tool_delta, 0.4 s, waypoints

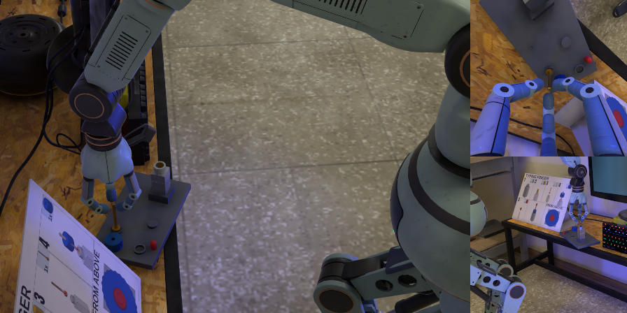R -204 1012 983, 0 100 0, 20 0 -98, 16, tips 0 -17 145, 13 8 145, -14 8 145. Camera 1102, 1 67 74, 100 -2 0

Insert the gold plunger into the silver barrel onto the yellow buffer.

R501500505500500500491t500503499i498498499m502498499
